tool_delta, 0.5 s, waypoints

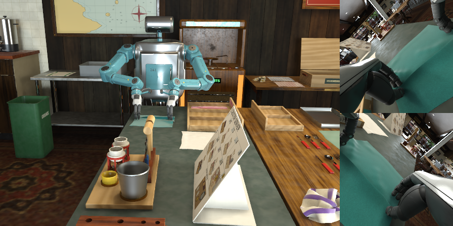R -193 584 1884, 0 100 -8, -1 -8 -100, 27, tips 15 25 124, 21 67 125, 4 67 125. L 6 586 1876, 0 100 -7, 10 7 99, 7, tips 16 -37 122, 20 -54 123, 4 -65 124. Base. Camera 601, 0 28 96, 100 -1 0

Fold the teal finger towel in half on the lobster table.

R500490502498499500504t499496502i500500500m500500500 L500500505500500500493t500493498i500506498m500504500 B500501500
